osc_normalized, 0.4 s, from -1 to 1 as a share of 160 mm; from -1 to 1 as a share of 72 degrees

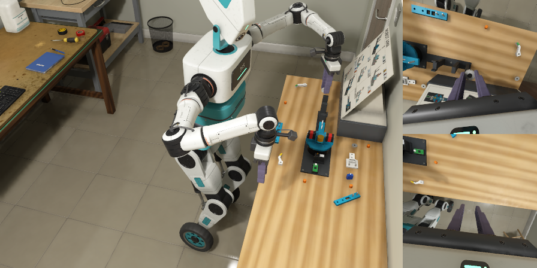R 401 -419 1061, 0 0 -100, 17 -99 0, 33. L 461 274 996, 0 1 -100, -51 86 0, 28. Base. Camera 672 -1340 2110, -36 65 -67, 89 45 -4

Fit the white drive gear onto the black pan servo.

[0.000, 0.000, 0.000, 0.000, 0.000, 0.000, 0.49, 0.085, -0.603, 0.105, -0.001, 0.000, 0.158, 1.00, 0.000, 0.000, 0.000]
